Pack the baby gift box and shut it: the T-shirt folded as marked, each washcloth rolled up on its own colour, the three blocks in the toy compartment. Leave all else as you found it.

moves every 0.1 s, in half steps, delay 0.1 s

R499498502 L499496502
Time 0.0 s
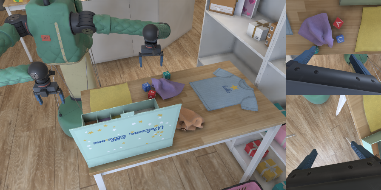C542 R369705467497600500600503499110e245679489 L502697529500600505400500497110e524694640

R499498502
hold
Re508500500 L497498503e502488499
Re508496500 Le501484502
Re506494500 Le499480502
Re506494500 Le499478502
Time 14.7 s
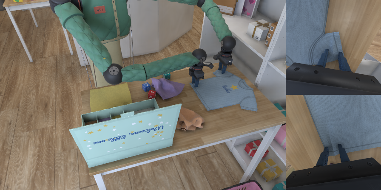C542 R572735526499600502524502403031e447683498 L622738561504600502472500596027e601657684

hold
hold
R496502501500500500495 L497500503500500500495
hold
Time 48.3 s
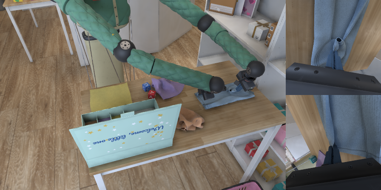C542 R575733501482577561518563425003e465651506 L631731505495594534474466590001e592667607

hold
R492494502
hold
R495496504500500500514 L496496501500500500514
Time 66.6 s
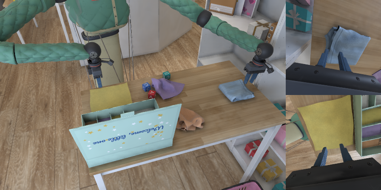C542 R428698492499600502524502403040e307618469 L646724513483599500405484472032e594669627

L497526505494500522500
L495526504493500521500
L494526500496500514500
L496522501
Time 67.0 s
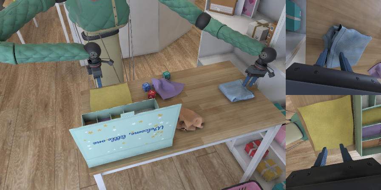C542 R428698492499600502524502403040e307618469 L646731514467594495409467474038e592672623

L496518501
L494514502
L494506502
L496500501499500498493
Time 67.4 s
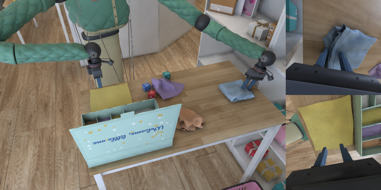C542 R428698492499600502524502403040e307618469 L645736513465594495410465474038e591674622

L494502500
L492502500500500500490
L490502501
L490504501
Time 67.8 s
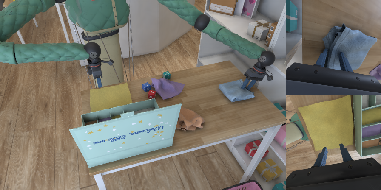C542 R428698493499600502524502403040e307618469 L645736513467594495410466474038e590674622

L489504499
L491502498501500502490
L489502499
L490500501500500500494
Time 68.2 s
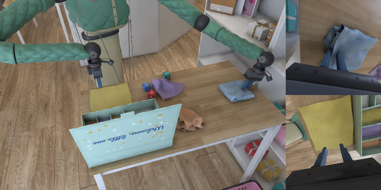C542 R428698493499600502524502403040e307618469 L644737513466594495410466474017e590674622

L490500501
L492498500500500500497
L490500501
L490500501500500500495
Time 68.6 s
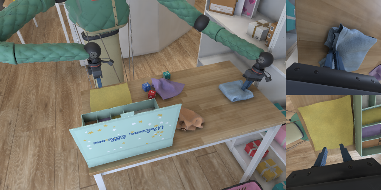C542 R428698493499600502524502403040e307618469 L643737513466594495410466474008e590675622

hold
L494498500
hold
L496498501
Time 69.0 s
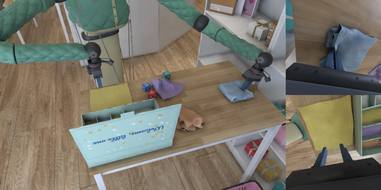C542 R428698493499600502524502403040e307618469 L642737512466594495410466474003e590675623

hold
hold
L494486502501500498500
L490476501503500495500
L489468499502500493500
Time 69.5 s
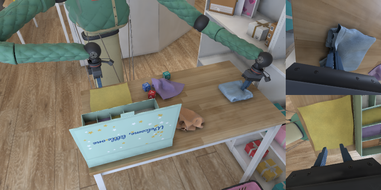C542 R428698492499600502524502403040e307618469 L641736512467594495409467474003e590675623

L489464499500500494500
L492464500501500496500
L492466502501500496500
L494466500500500494500
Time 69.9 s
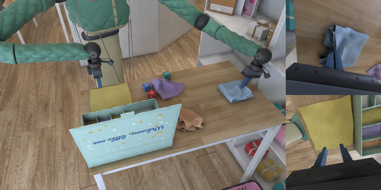C542 R428698493499600502524502403040e307618469 L640729512471596497408471473003e591674625

L494468500503500495500
L494478500501500498500
hold
hold
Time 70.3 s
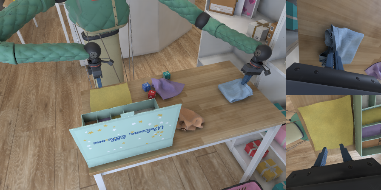C542 R428698492499600502524502403040e307618469 L639725512474596497407474473003e592672627

hold
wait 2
L485476498500500494500
L472456495503500489500
R496498501 L467448493505500488500
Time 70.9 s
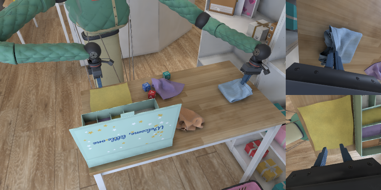C542 R428698492499600502524502403040e307618469 L637722511476597498407476473003e592672627

L466450491503500489500e507488490
L464450491503500489500
L463452494503500489500
L460452492504500491500
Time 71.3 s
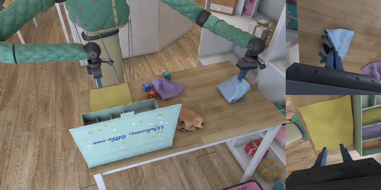C542 R428698492499600502524502403040e307618469 L630712509485599500405486472003e594670629

L460454492504498491500
L460454492502494491500
L460454490502492493500
L459454489503490495500e503492474
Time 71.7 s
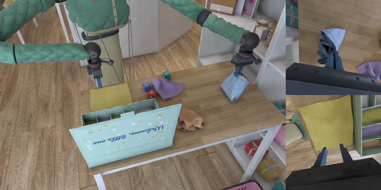C542 R428698492499600502524502403040e307618469 L622703507492600502405493469003e595669629

L459456487503488495500e514476477
L460458484503488495500e519466478
L458460483501488496500e518464476
L456464483501488496500e513470473
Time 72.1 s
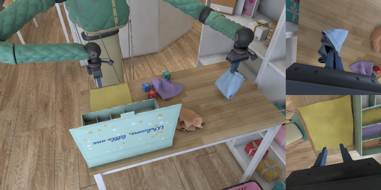C542 R428698492499600502524502403040e307618469 L613693503496600503408498460003e599662627

L452466484501488496500e513470473
L446474484501484498500e503488468
L441476481500476500500e500492465
L431476476500474500500e501490458
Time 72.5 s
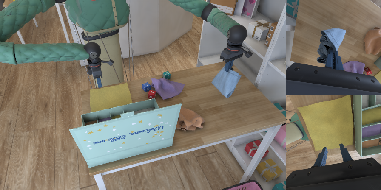C542 R428698492499600502524502403040e307618469 L602688500498600504414500449003e601657623

L427474471500474500500e502484454
L423478470500474500500e501484450
L421478470500472500500e502476449
L417480471500474500500e498484447
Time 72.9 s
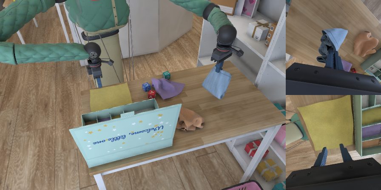C542 R428698492499600502524502403040e307618469 L588684494498600504424501435003e602653617

L413478470498474501500e496482441
L412482469499474502500e489496439
L416484467501474502500e486496435
L414490468500472500500e484494434
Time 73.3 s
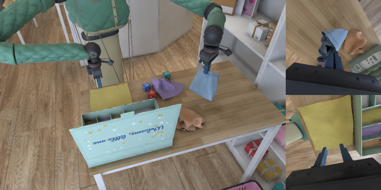C542 R428698492499600502524502403040e307618469 L569681487496600503439500421003e602650608

L416490467500472500500e479500433
L417494469500474500500e482494435
L419494469500474500500e480494435
L422492468498474501500e475496434
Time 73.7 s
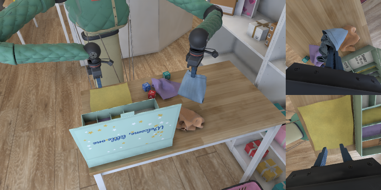C542 R428698492499600502524502403040e307618469 L552680479497600502456501410003e599648595

L423496470499476502500e477490434
L420496466500476500500e472494429
L419496464500476500500e461510428
L416498465498476501500e462500430
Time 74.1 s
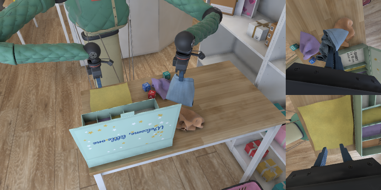C542 R428698492499600502524502403040e307618469 L535680472496600502473501404003e594646582

L414498468498474501500e466486431
L416496467498474501500e459494428
L418496467500476500500e450512431
L425496469500476500500e453506434
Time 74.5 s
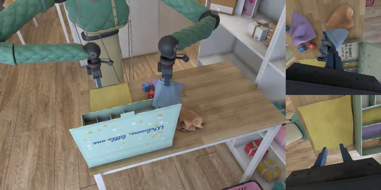C542 R428699492499600502524502403040e307618469 L516680464496600500492500400003e587645568

L428496472498476501500e462482438
L437498474498476501500e466484447
L446494478499476502500e462498453
L451498481501476502500
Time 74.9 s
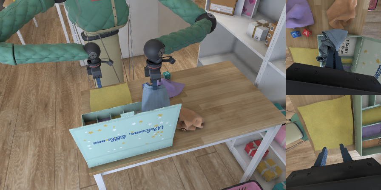C542 R428698492499600502524502403040e307618469 L501680457496600499510500400003e579643557

L460496482500476500500
L465500485500482500500
L470502490498492501500
L476506490498496501500
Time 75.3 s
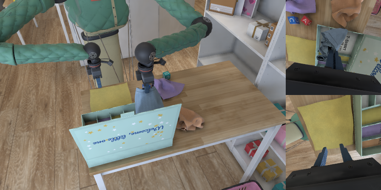C542 R428698492499600502524502403040e307618469 L492680453496600499524500403003e572645550

L479508491500496500500
L482510495500494500500
L487512497
L494506500500498500500
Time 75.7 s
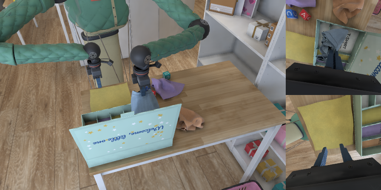C542 R428698492499600502524502403040e307618469 L488682451496600499528500404003e568647547

L498500501
hold
hold
hold
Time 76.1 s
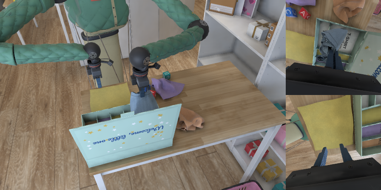C542 R428698492499600502524502403040e307618469 L487683450496600499528500404003e567648546

hold
L503498503
L505498505
hold
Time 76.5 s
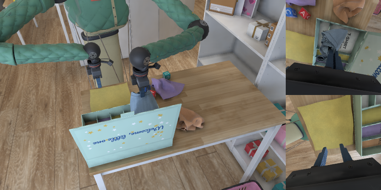C542 R428698492499600502524502403040e307618469 L487684450496600499528500404003e567648546

hold
hold
hold
hold
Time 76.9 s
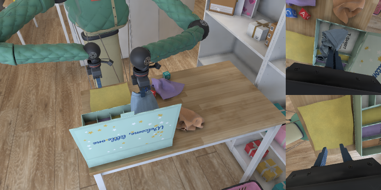C542 R428698492499600502524502403040e307618469 L488684450496600499528500404003e568648546

hold
hold
hold
hold
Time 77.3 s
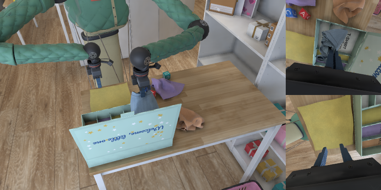C542 R428698492499600502524502403040e307618469 L488684450496600499528500404003e568648546

hold
hold
hold
hold
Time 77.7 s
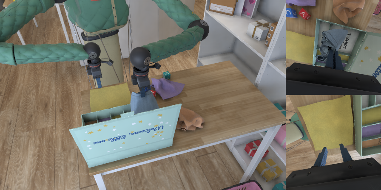C542 R428698492499600502524502403040e307618469 L488684450496600499528500404003e568648546

hold
hold
hold
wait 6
L493502512500492500500
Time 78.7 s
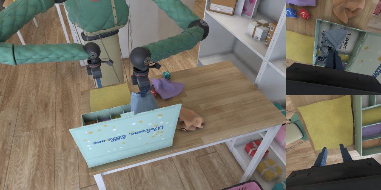C542 R428698492499600502524502403040e307618469 L488684450496600499528500404003e568648546

L485510521500484500500
L482516524500482500500
L481518522500484500500e490516501
L486520518500484500500
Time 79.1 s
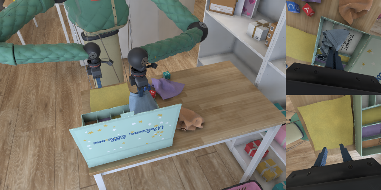C542 R428698492499600502524502403040e307618469 L484687454496600499538500407003e567651548

L490520517500484500500
L494524514500490500500
L497526513
L499528513
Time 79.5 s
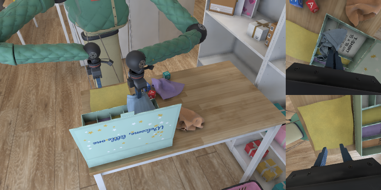C542 R428698492499600502524502403040e307618469 L482693457496600499546500411003e566655550

L499530511
L498534509498498501500
L500534508
L502520506
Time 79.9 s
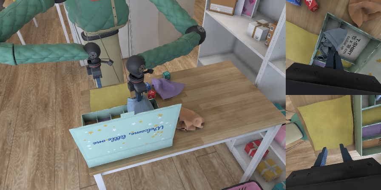C542 R428698492499600502524502403040e307618469 L482700458496600498546500411003e566658552

L501504502
hold
hold
L501496504
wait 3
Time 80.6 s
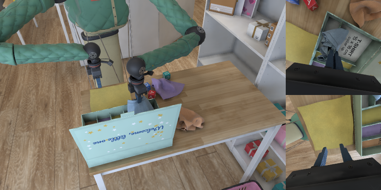C542 R428698492499600502524502403040e307618469 L482702458496600498546500411003e566660553

L501498502
L502510501e494500493
L504522499e495502495
L507524496
L508520492
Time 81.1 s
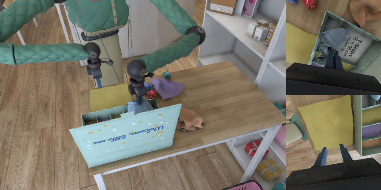C542 R428698492499600502524502403040e307618469 L482705458496600498546500411003e566660553

L509512487500502500500
L510504483500506500500
L511500478500506500500
L511500474498506501500
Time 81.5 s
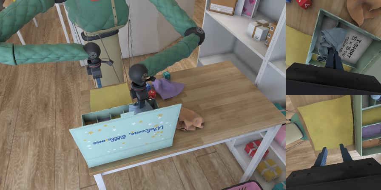C542 R428698492499600502524502403040e307618469 L484708454496600498544500410003e565660552

L512498470498506501500
L516500467500506500500
L514504469500506500500
L512508470498506501500
